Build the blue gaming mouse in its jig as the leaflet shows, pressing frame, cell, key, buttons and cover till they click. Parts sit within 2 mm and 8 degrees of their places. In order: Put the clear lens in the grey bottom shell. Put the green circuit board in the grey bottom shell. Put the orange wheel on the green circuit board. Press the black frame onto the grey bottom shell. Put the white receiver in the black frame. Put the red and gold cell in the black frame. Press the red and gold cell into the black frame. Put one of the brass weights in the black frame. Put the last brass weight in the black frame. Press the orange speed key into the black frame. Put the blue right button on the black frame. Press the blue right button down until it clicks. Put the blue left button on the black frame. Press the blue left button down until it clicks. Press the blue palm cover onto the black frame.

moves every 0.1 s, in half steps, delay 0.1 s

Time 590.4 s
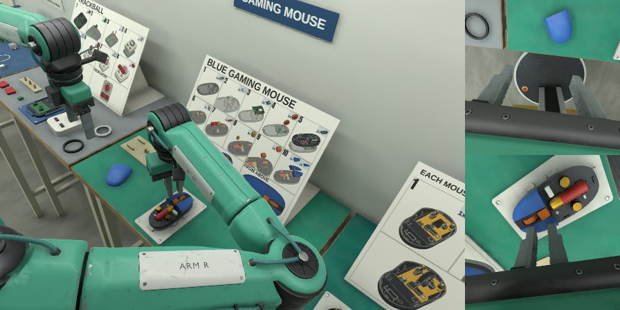C542 R478658387500600500411500455013e531617312 L421626407500600500570500429077e346585461

R498498500500500498497
R498498500500500498497
hold
R500498498500500500497
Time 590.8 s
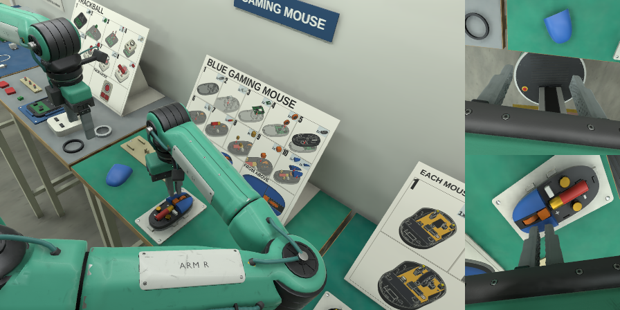C542 R478658387500600500411500455008e531617312 L421626407500600500570500429077e346585461

hold
R498498500
hold
hold
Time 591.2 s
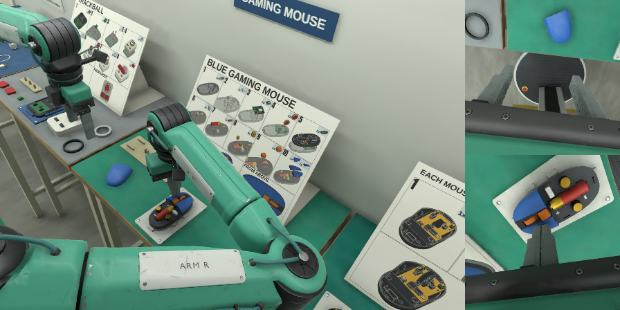C542 R478658387500600500411500455000e531617312 L421626407500600500570500429077e346585461

hold
R498500498
R498504500
R496506499
R496506499
